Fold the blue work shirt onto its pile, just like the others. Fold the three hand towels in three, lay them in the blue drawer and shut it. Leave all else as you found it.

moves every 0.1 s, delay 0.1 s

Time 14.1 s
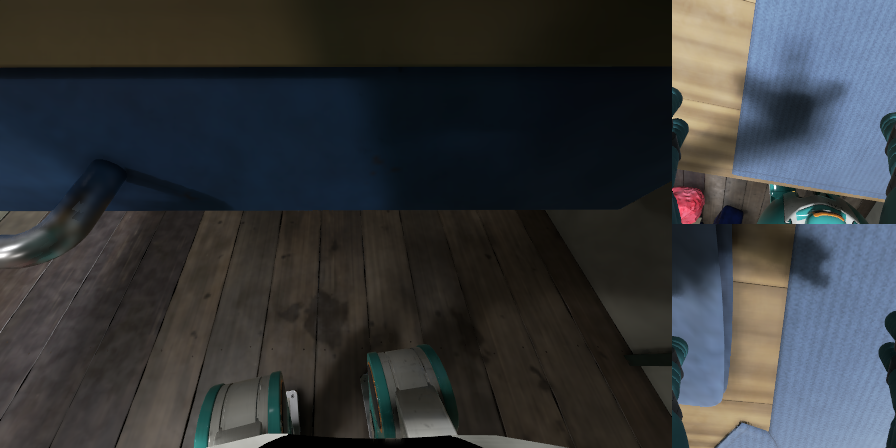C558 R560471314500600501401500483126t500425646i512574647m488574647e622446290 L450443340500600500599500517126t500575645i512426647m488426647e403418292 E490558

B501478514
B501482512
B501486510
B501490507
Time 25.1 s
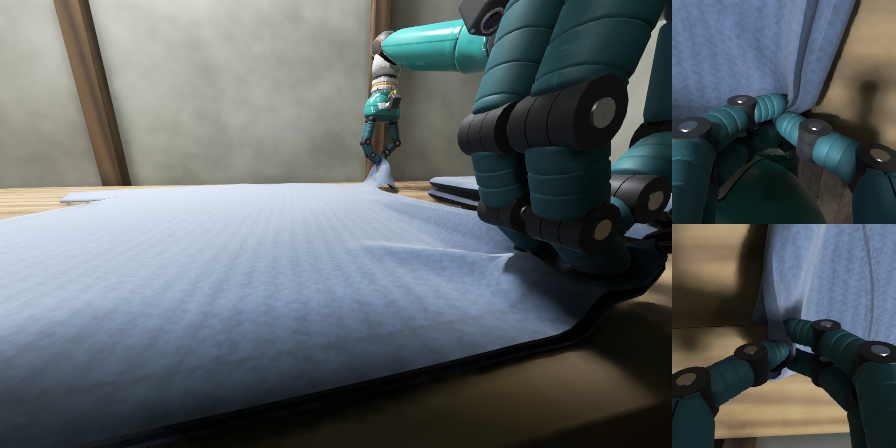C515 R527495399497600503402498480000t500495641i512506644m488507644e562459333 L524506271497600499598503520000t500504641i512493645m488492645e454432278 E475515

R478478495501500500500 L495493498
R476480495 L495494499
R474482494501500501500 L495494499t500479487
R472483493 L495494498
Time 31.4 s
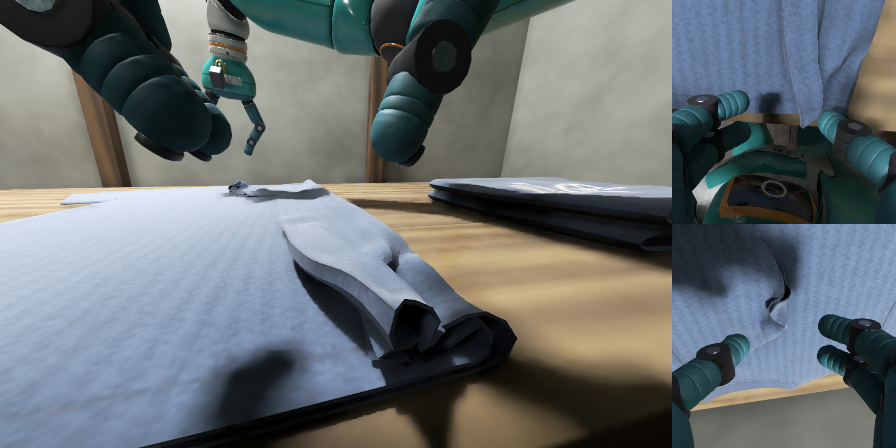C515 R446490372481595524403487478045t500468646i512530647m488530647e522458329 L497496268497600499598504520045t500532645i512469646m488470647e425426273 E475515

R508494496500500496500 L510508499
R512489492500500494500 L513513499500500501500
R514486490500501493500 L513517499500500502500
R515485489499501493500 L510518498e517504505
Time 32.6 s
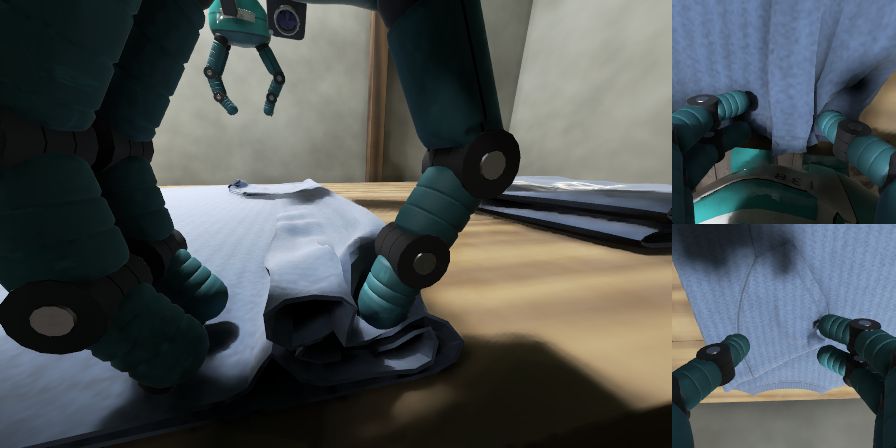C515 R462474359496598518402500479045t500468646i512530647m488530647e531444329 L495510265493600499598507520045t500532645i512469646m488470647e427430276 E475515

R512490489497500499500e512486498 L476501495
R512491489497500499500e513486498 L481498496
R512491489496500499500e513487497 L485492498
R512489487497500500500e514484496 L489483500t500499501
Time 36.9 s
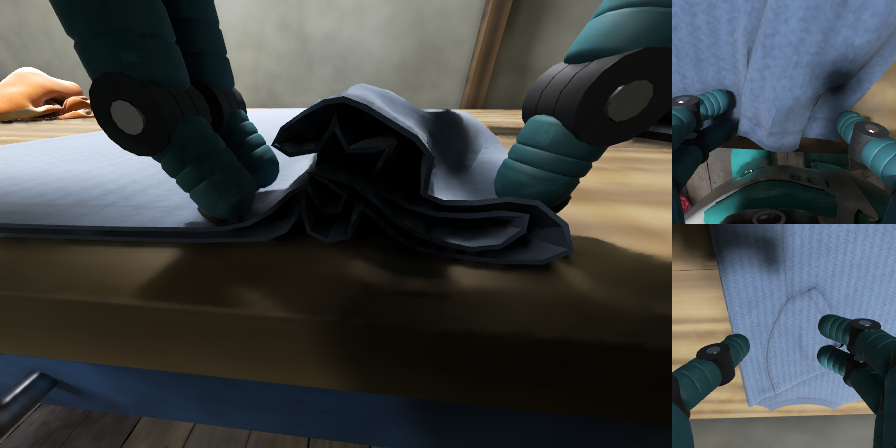C530 R510459350500600509400500509045t500468646i512530647m488530647e571425310 L503504266500600500600500491069t500544645i512457646m488457647e437425296 E492530

hold
hold
Lt500503500i500497500m500497500
L501501499
L503502499t500504500i500497500m500496500
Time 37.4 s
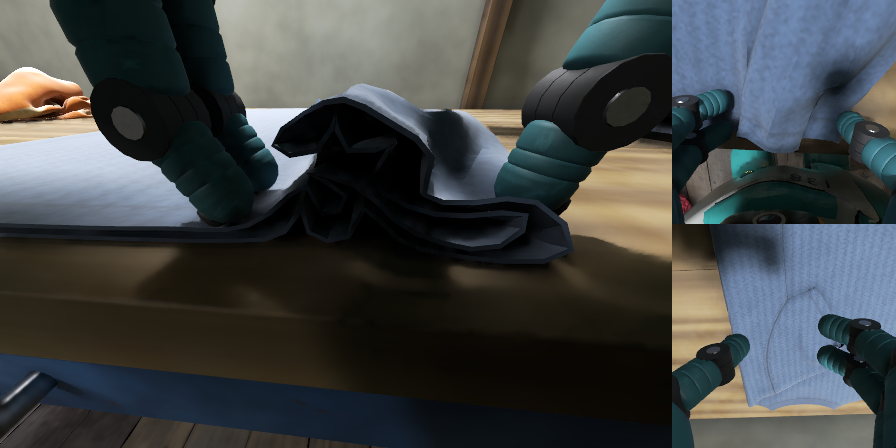C530 R510459350500600509400500509045t500468646i512530647m488530647e571425310 L503504266500600500600500491072t500545645i512456646m488456647e437426296 E492530

L504502500t500505500i500495500m500495500
L504502500t500503500i500497500
L503502500t500506500i500494500m500494500
L503502500t500503500i500497500
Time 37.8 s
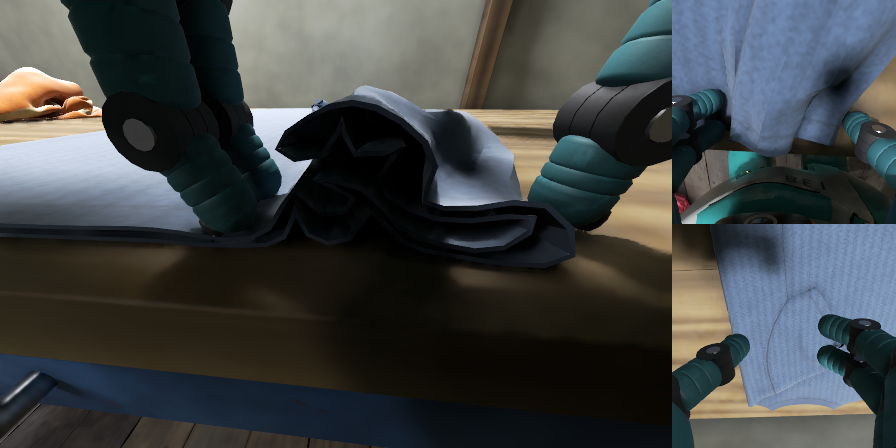C530 R510458350501600509400500509045t500468646i512530647m488530647e571425310 L504505265500600500600500491081t500549645i512452646m488451646e439426296 E492530

L504502500t500507500i500492500m500491500
L504501500t500502500i500495500m500495500
L503501500t500507500i500490500m500490500
L503502500t500502500i500495500m500494500
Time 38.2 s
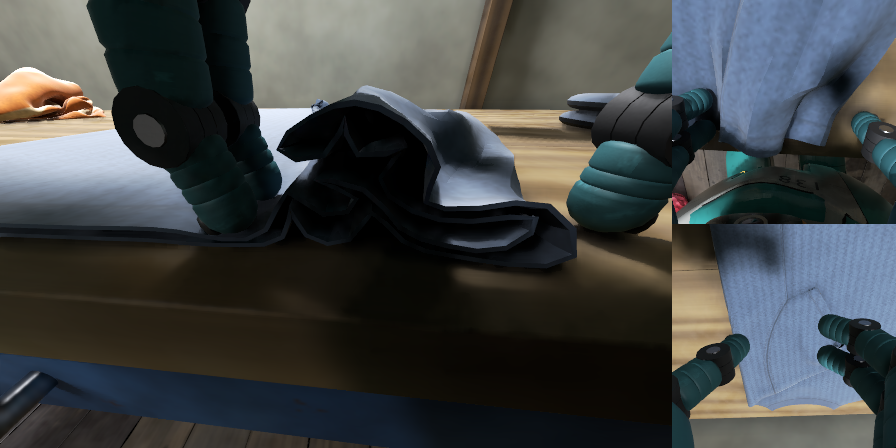C530 R510459350500600509400500509045t500468646i512530647m488530647e571425310 L506505265499600500600501491093t500555645i512445646m488445646e441426296 E492530

L503502500t500508500i500490499m500489499
L503501500t500503500i500494500m500494500
L503501500t500508500i500490499m500490499
L503501500t500503500i500495500m500495500
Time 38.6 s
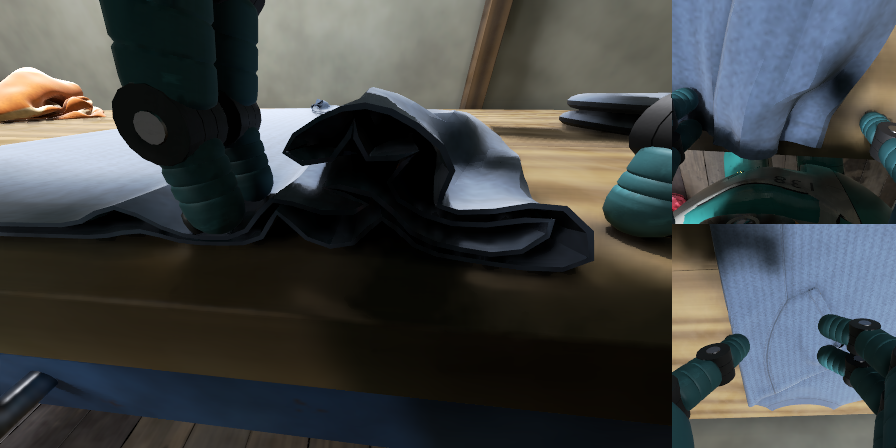C530 R510459350500600509400500509045t500468646i512530647m488530647e571425310 L507505265499600500600501491109t500561645i512435646m488435646e443426296 E492530

L504501500t500507500i500491499m500492499
L504501500t500504500i500495500m500495500
L503501500t500507500i500492499m500493499
L503502500i500496500m500496500
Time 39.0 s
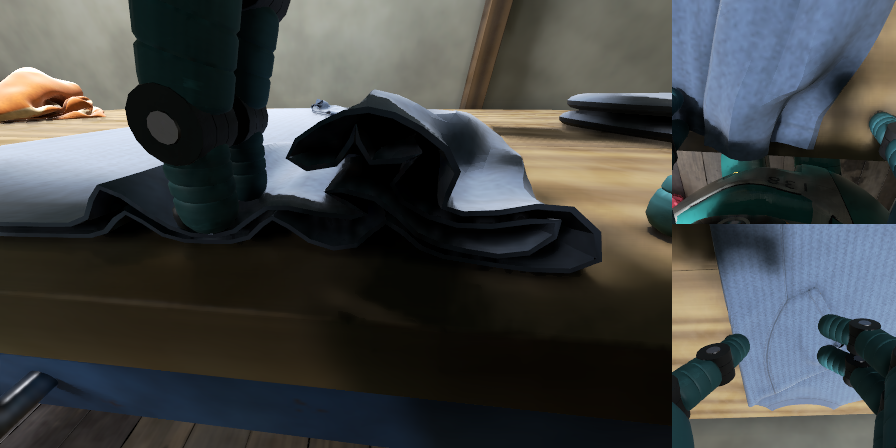C530 R510459350500600509400500509045t500468646i512530647m488530647e571425310 L509505265499600500600501491125t500568645i512427645m488426645e444427297 E492530

Lm500498500
Li500501501m500501501
Lt500501500i500503501m500503501
Li500504501m500505501
Li500505502m500506502
Li500505502m500506502
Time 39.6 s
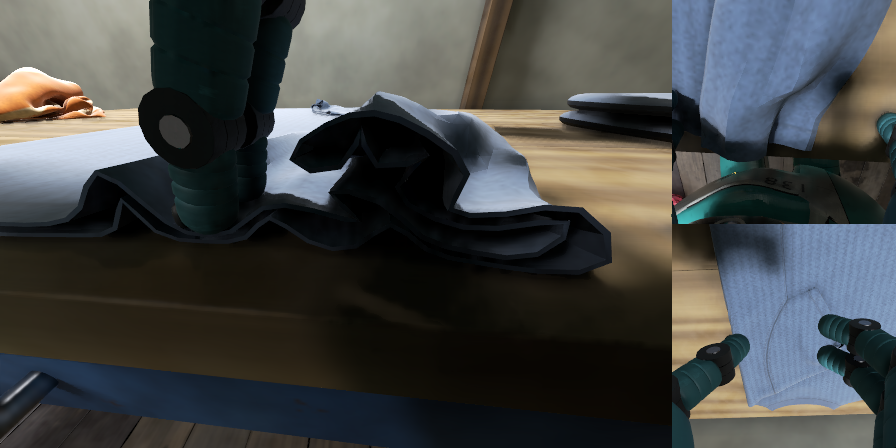C530 R510459350501600509400500509045t500468646i512530647m488530647e571425310 L509505265499600500600501491126t500573645i512424645m488425645e445427297 E492530

Li500506502m500506502 E498499
Li500507502m500506502 E483496
Li500507502m500506502 E461491
Lt500499501m500506502 E444488
Li500506502 E448489
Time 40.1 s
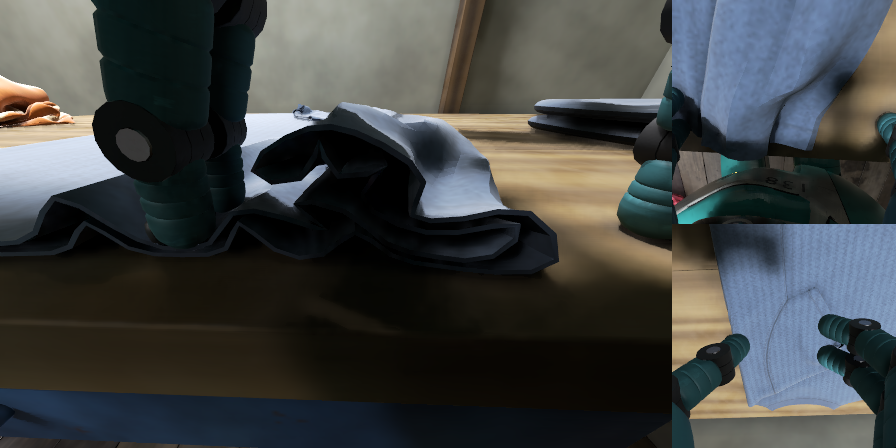C529 R499459351500600509400500499045t500468646i512530647m488530647e563426316 L506506266499600500600501500126t500573645i512428646m488427646e439427291 E487529

hold
Lt500499500
Li500505501m500505502
hold
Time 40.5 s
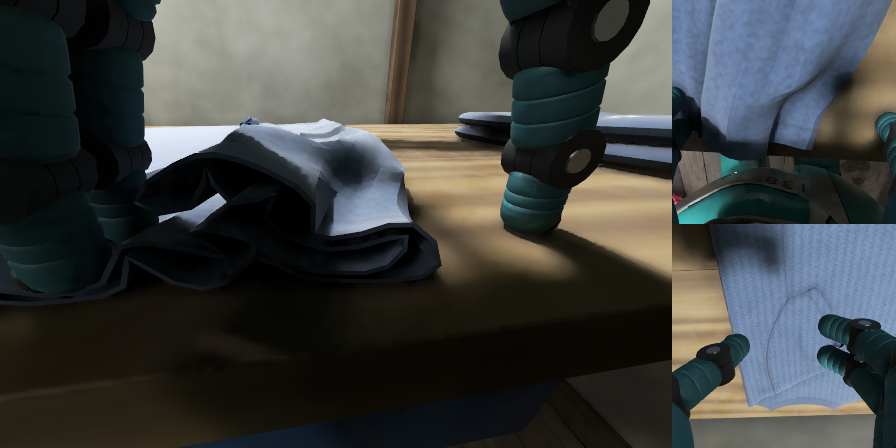C527 R481460349498600509401500485045t500468646i512530647m488530647e549426324 L500506266499600500599501515126t500572646i512429647m488429647e430428281 E478527

Li500505501
hold
Lm500505501
L500498500500500500500t500498501i500503501m500502501
L500493500t500495501i500504501m500504501
L499489500500500501500t500487503i500509502m500508502
L495488500499500502500t500476504i500518503m500517504
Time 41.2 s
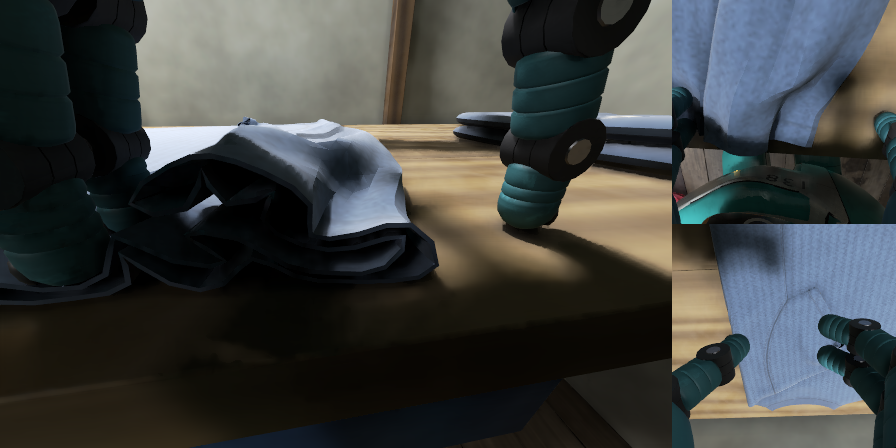C527 R480460349498600509401500484045t500468646i512530647m488530647e549426324 L500505266498600500599502515121t500570646i512433647m488431648e430427281 E478527

L491490499499500502500t500499499i500502499m500502499
L486494499t500498497i500505498m500505498
L485499498t500502496i500503497
L489504498t500495498i500507499m500506498
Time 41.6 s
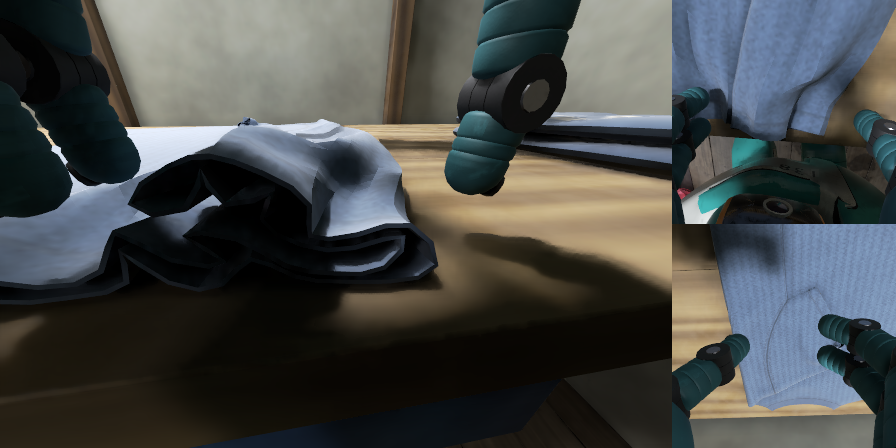C527 R480460349498600509401500484045t500468646i512530647m488530647e549426324 L496501266496600499599505515101t500559648i512442648m488440649e427425279 E478527

L495507499t500492499i500510499m500509499
L499510500t500491500i500504500m500510500
L500511500i500505500m500504500
Lt500501500m500504500
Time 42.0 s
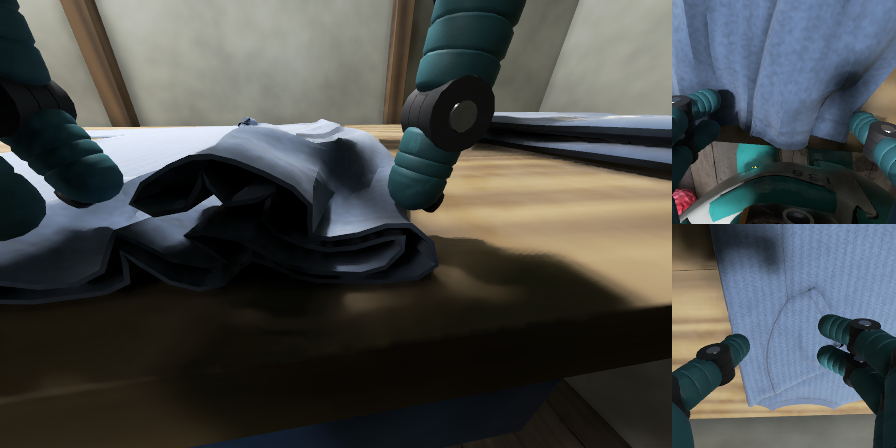C527 R480460349498600509401500484045t500468646i512530647m488530647e549426324 L493504266496600499599504515084t500552646i512452647m488450647e424427279 E478527

L500502500t500501500
Lt500499500
Li500503500m500502500
Lt500485499i500513499m500512499
L500501500t500475497i500520498m500520498
